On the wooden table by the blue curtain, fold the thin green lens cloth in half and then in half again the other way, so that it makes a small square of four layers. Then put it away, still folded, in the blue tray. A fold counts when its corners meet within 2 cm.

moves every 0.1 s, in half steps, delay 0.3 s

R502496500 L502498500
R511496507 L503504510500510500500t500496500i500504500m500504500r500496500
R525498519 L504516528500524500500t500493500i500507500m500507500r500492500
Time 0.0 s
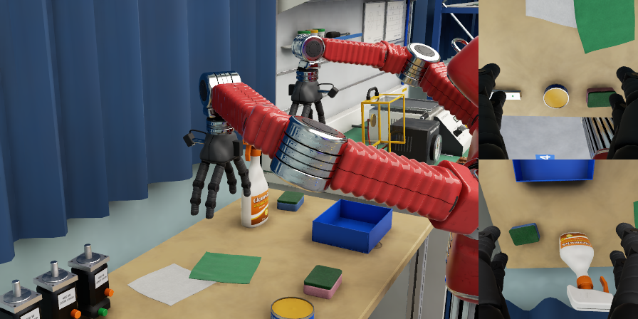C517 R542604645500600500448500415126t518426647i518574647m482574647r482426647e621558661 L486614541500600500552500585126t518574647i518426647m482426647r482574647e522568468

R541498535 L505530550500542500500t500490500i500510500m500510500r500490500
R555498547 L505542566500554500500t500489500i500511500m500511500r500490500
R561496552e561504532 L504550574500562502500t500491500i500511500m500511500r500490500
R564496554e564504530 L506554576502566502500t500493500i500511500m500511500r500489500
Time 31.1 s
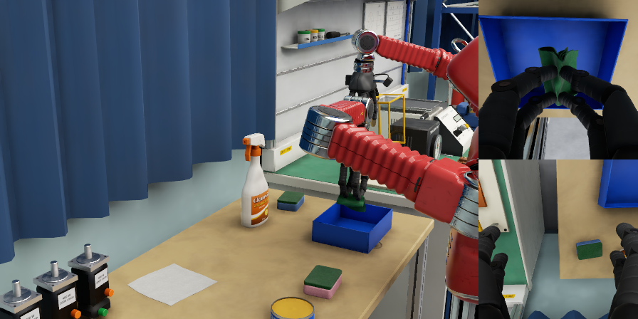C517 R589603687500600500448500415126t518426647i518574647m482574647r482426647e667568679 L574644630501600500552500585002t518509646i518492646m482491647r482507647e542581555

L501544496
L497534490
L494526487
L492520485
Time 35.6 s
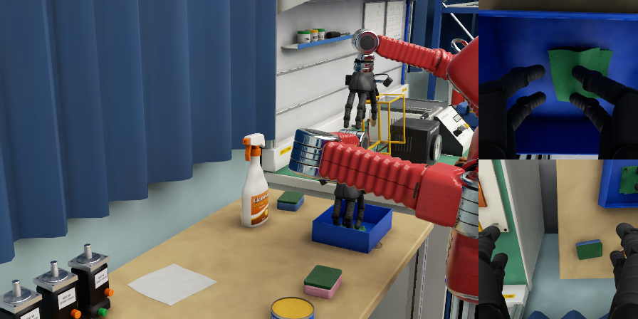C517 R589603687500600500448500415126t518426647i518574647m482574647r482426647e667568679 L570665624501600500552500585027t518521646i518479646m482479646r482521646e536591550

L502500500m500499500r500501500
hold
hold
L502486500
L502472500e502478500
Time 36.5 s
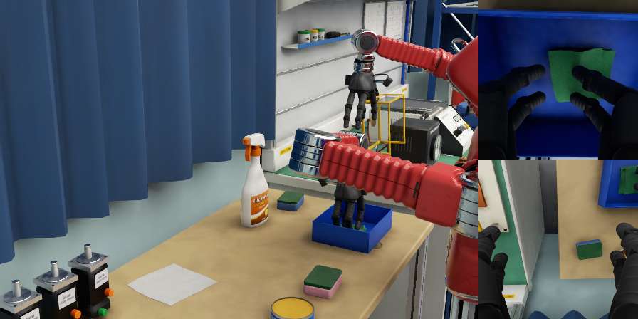C517 R589604687500600500448500415126t518426647i518574647m482574647r482426647e667568679 L570664624500600500552500585030t518523647i518477647m482477647r482523646e536591551

L511398505t500508500i500491500m500491500r500509500
L515402506t500506500r500506500
L517420504
L515444504
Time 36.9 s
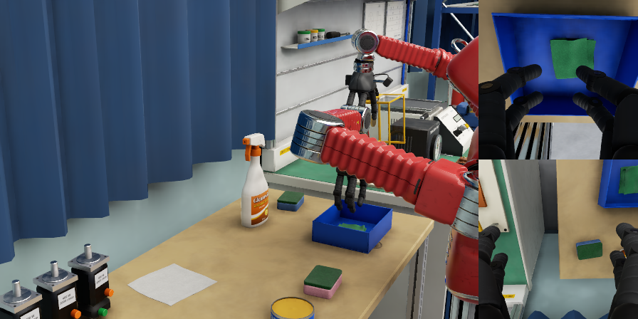C517 R589603687500600500448500415126t518426647i518574647m482574647r482426647e667568679 L571645624500600500552499585041t518529647i518472647m482472647r482528647e537582549

L506470503
L502488502
hold
L502498498
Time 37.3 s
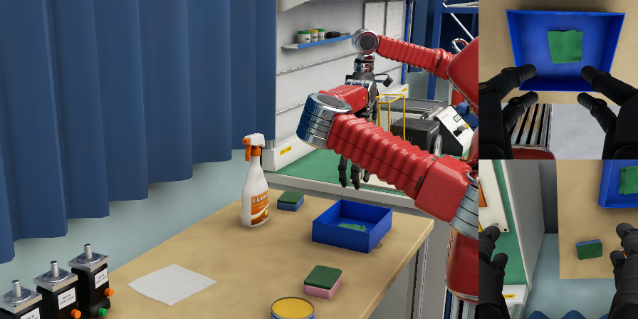C517 R589603687500600500448500415126t518426647i518574647m482574647r482426647e667568679 L574630625501600500552500585050t518533647i518467647m482467647r482533647e540573550

hold
hold
hold
hold
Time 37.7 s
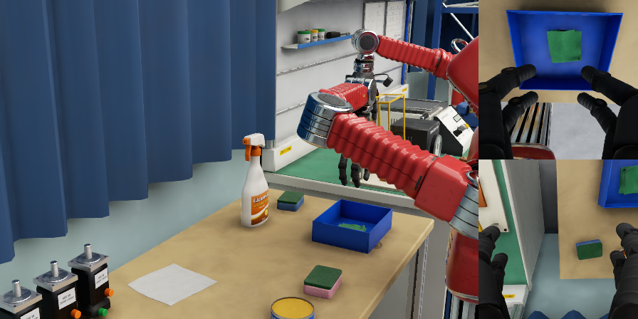C517 R589603687500600500448500415126t518426647i518574647m482574647r482426647e667568679 L574630625501600500552500585050t518533647i518467647m482467647r482533647e540573550

hold
hold
hold
hold
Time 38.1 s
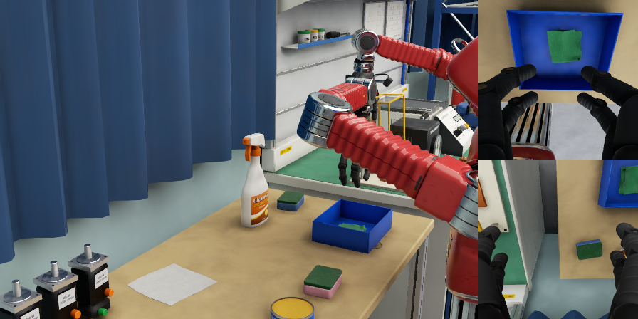C517 R589603687500600500448500415126t518426647i518574647m482574647r482426647e667568679 L574630625501600500552500585050t518533647i518467647m482467647r482533647e540573550

done
